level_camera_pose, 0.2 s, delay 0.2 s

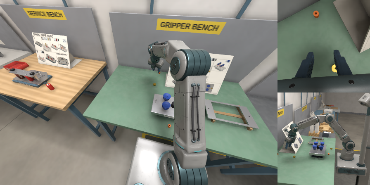R 150 471 665, 21 94 28, 80 0 -60, 40. Base. Head 14 49. Camera 589, 0 75 66, 100 0 0
R537618416521594528580500440040 B500500500 E500500

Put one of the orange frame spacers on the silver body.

R546623433524592530578500438040 E499500
